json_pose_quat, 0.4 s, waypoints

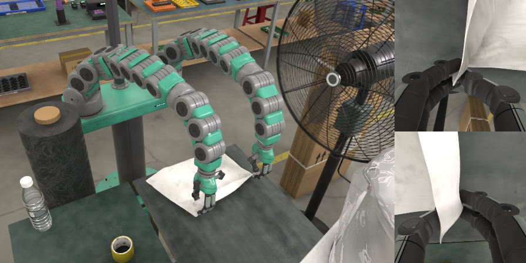R 794 -66 55, 15 -15 -98, 98 12 13, 0, tips 0 -5 146, 12 4 147, -12 3 148. L 767 219 54, 0 0 -100, -99 -10 0, 0, tips 0 2 145, 12 -4 147, -12 -5 147. Camera 1355 -520 989, -62 46 -63, 55 83 6
{"right": {"position": [0.794, -0.066, 0.055], "rotation": [0.108, 0.662, 0.742, -0.005], "gripper": 0.000, "thumb": [0.000, -0.005, 0.146], "index": [0.012, 0.004, 0.147], "middle": [-0.012, 0.003, 0.148]}, "left": {"position": [0.767, 0.219, 0.054], "rotation": [0.001, 0.742, -0.670, -0.002], "gripper": 0.000, "thumb": [0.000, 0.002, 0.145], "index": [0.012, -0.004, 0.147], "middle": [-0.012, -0.005, 0.147]}}

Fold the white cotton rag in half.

{"right": {"position": [0.830, -0.061, 0.028], "rotation": [0.109, 0.661, 0.742, -0.002], "thumb": [0.000, 0.011, 0.137], "index": [0.012, -0.009, 0.141], "middle": [-0.012, -0.011, 0.140]}, "left": {"position": [0.803, 0.223, 0.028], "rotation": [0.002, 0.742, -0.670, 0.003], "thumb": [0.000, -0.012, 0.138], "index": [0.012, 0.009, 0.141], "middle": [-0.012, 0.009, 0.140]}}
